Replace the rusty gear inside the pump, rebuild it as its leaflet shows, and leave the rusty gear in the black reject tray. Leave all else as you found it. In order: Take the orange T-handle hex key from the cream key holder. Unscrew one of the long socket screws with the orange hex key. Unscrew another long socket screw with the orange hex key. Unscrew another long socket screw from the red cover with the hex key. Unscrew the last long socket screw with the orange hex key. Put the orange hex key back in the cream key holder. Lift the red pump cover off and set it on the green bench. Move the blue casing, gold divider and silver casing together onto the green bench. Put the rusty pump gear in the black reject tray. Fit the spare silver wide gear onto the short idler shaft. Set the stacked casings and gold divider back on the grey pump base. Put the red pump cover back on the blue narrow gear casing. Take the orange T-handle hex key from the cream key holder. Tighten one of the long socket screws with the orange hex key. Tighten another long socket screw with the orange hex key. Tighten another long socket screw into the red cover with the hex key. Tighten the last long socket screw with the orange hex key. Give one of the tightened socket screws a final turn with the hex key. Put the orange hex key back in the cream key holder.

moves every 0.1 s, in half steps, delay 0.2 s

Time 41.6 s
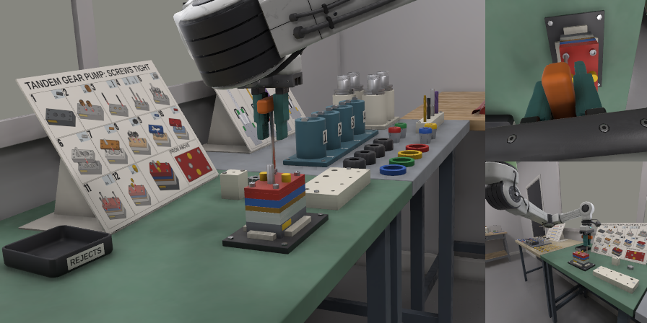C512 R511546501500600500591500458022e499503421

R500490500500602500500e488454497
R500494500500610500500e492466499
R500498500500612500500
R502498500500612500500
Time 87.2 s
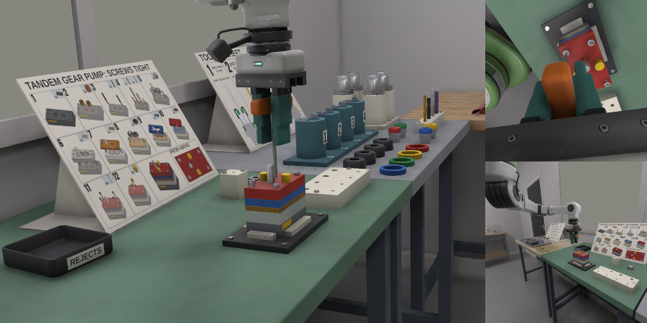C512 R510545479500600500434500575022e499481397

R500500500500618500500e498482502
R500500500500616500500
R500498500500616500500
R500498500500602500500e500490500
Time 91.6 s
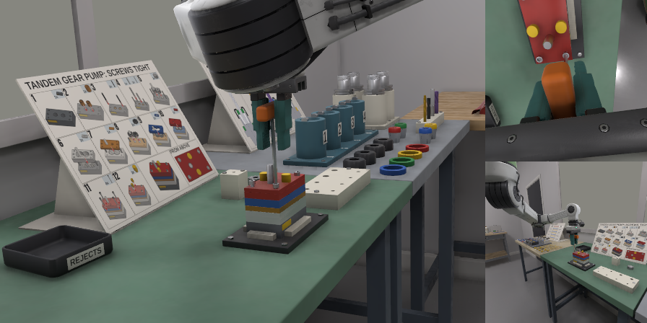C512 R510546479500600500589500454022e503501398

R500496500500614500500e492466501
R500498500500616500500
R500498500500616500500
R500498500500618500500e496478500
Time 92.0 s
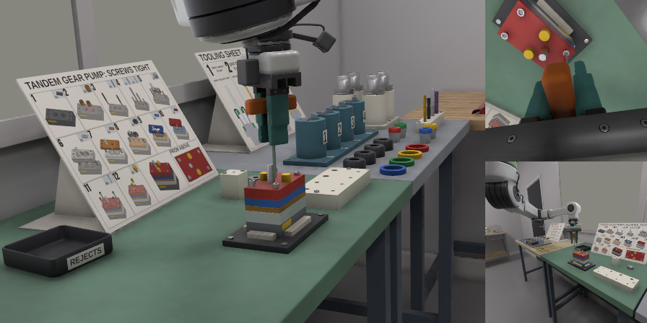C512 R510544479500600500535500406022e500491397

R500498500500618500500
R502500500498616500500e494474501
R502500500498616500500
R500498500500618500500
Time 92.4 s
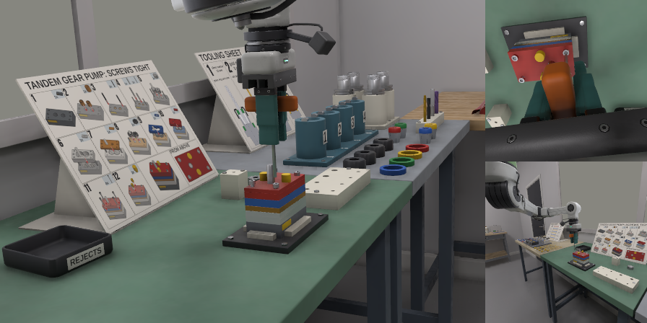C512 R510544479500600500450500413022e500486397

R500498500500618500500
R500500500500616500500
R502500500500618500500
R500500500500618500500
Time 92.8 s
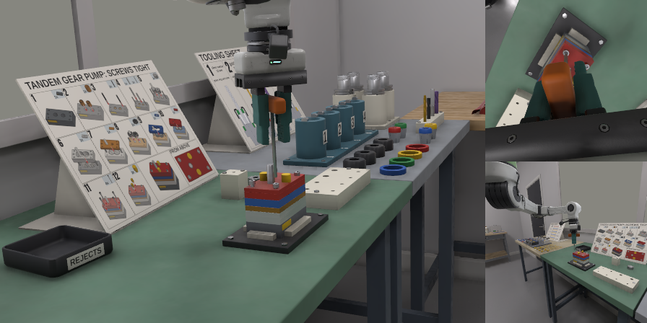C512 R510544479500600500402500482022e499483397

R500498500500618500500
R500498500500616500500e498480502
R500498500500616500500
R500500500500618500500
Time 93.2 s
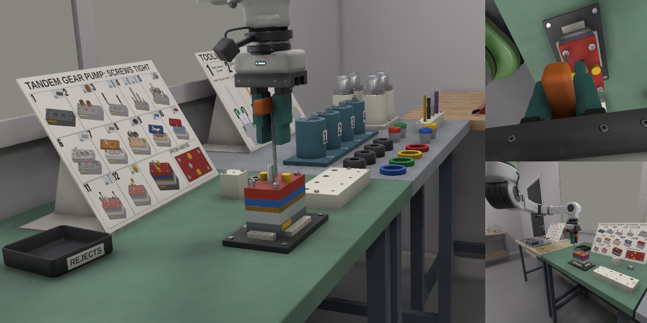C512 R511544479500600500423500564022e499481397

R502500500500618500500e498484502
R502498500500618500500
R500498500500618500500
R500500500500614500500e500490498
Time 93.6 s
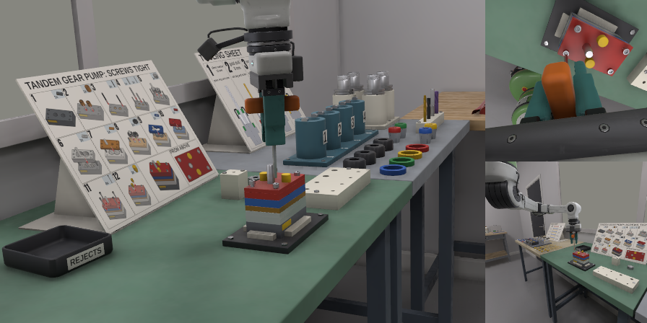C512 R511544479500600500499500600022e498477398

R500500500500596500500
R500500500500576500500
R500500500500544500500
hold
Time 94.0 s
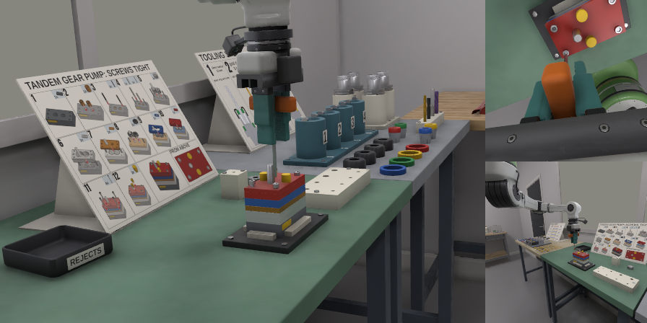C512 R511544479500600500572500570022e498475398

hold
R500498500500500500500
hold
R500502500
R502510500
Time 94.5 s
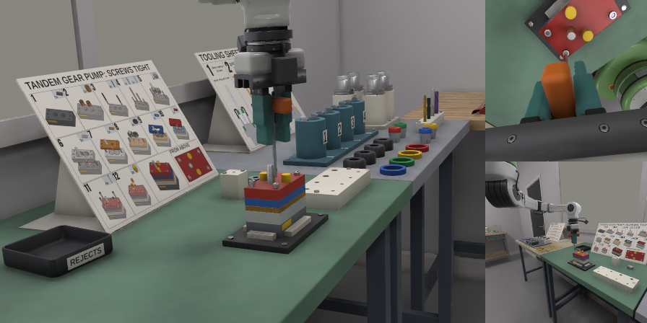C512 R510544479500600500584500554022e498475398

R502516500
R500516500
R500512500500496500500
R500506500500470500500
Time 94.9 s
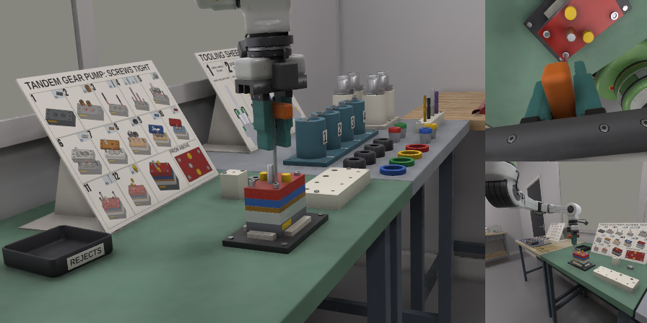C512 R511547479500600500584500554022e498476398

R500502500500440500500
R500502500500412500500e502514498
R500502500500392500500
R500502500500382500500e502516498
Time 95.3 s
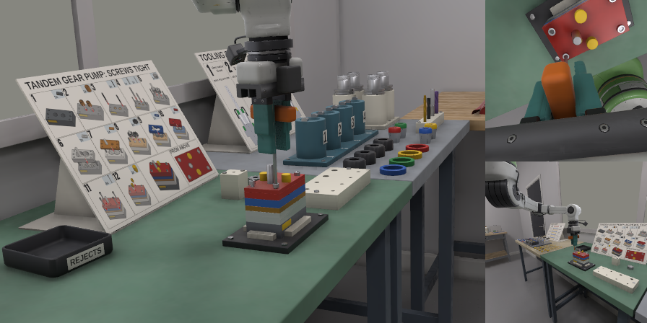C512 R511548479500600500564500577022e499478398

R500502500500378500500
R500502500500378500500
R500502500500380500500
R500502500500380500500e506524495
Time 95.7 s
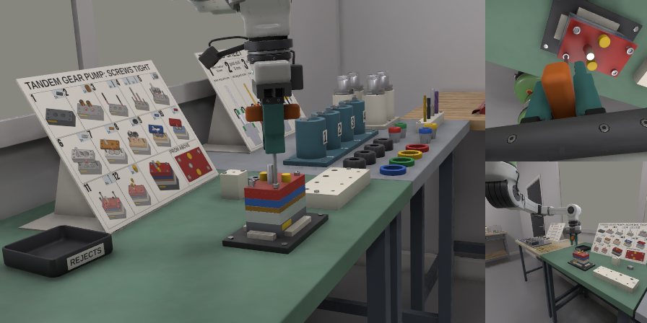C512 R510548479500600500483500599022e499482397

R500502500500378500500
R500502500500378500500e506526495
R500502500500380500500
R500502500500380500500e506526499
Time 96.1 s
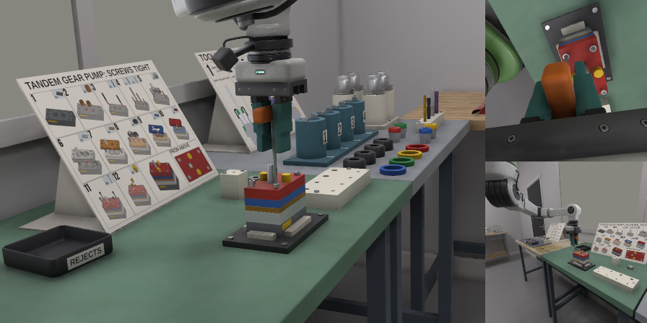C512 R510548479500600500413500549022e500487397

R500502500500380500500
R500502500500380500500
R500502500500380500500e508532499
R500502500500380500500
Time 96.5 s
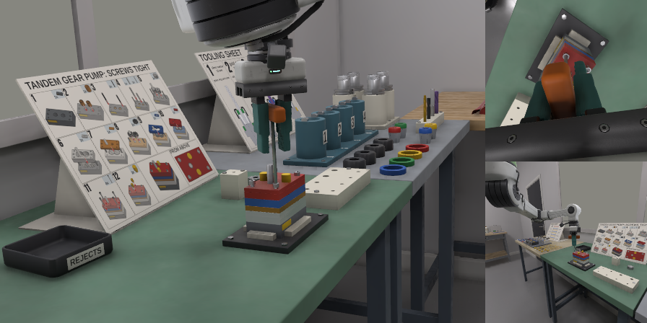C512 R510547479500600500407500464022e501492397

R500502498500380500500
R502502498500380500500e512536501
R502502498500380500500
R502502500500380500500
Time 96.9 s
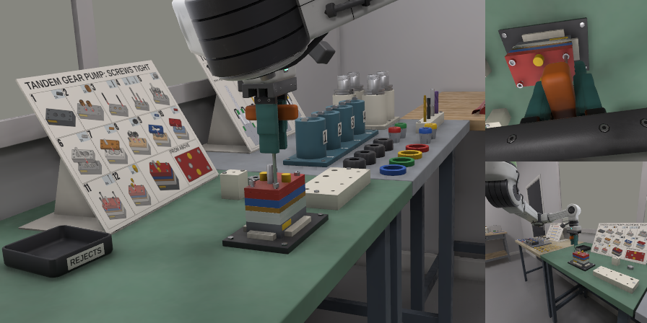C512 R510547479500600500469500405022e503500398

R502502500500380500500e515540506
R500502500500380500500
R500502500500384500500e515536506
R500502500500400500500e502504498
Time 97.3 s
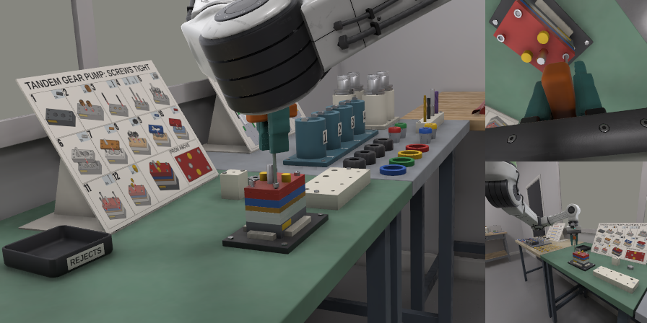C512 R510547479500600500563500423022e507510399

R502500500502424500500e489468489
R502496500500466500500e481450488
R500490500500506500500e481448492
R500486500500540500500e483454496
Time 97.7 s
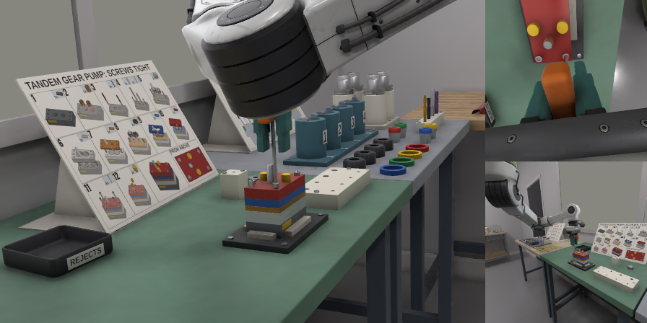C512 R510547479500600500594500466022e506508399

R500486500500564500500e488462497
R500488500500588500500e490468499
R500490500500606500500e490464499
R500494500500614500500
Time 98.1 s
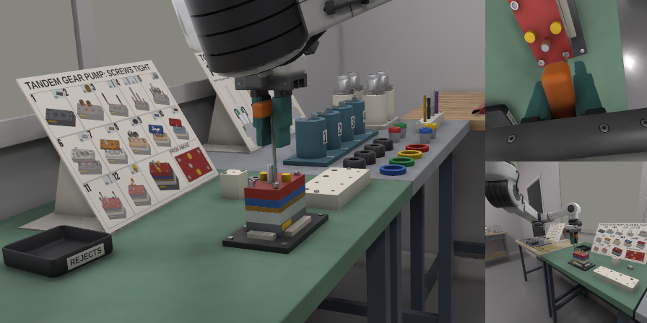C512 R510545479500600500570500429022e502497397

R500496500500616500500
R500500500500616500500e494472499
R500500500500618500500
R500498500500618500500
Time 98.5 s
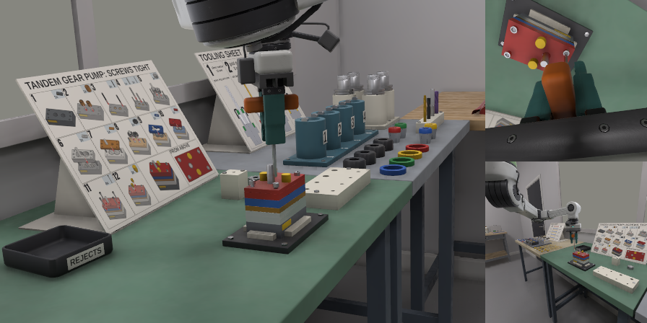C512 R510544479500600500503500400022e501493397

R500498500500616500500e494472503
R500498500498616500500
R502500500500618500500
R500500500500618500500e498482498
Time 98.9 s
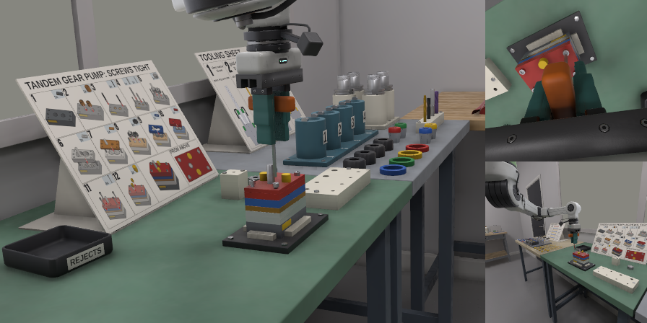C512 R510544479500600500426500433022e500487397

R500498500500616500500
R500498500500616500500
R502500500500618500500
R502498500500618500500
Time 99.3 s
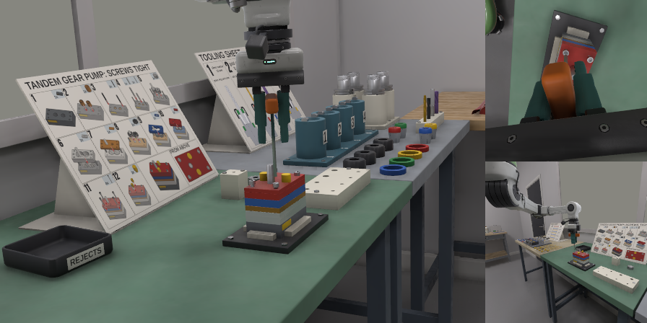C512 R510544479500600500401500514022e499482397

R500498500500618500500
R500500500500618500500
R500500500500616500500
R500500500500616500500e498482498
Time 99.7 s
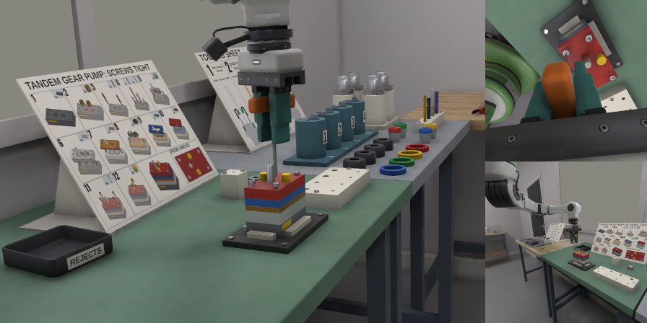C512 R511544479500600500457500590022e499480397

R500498500500618500500
R500498500500618500500
R502500500500614500500e498482502
R502500500500598500500
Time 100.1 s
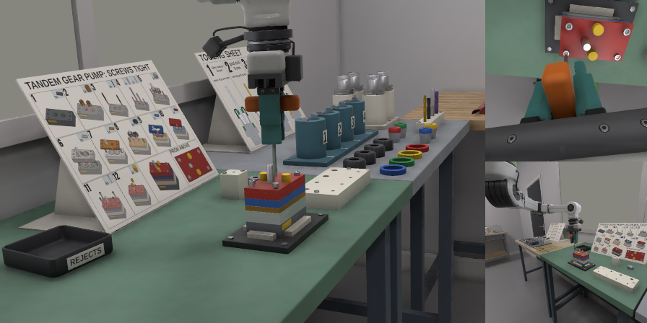C512 R510544479500600500541500591022e498477398

R500498500500576500500
R500498500500544500500
hold
hold
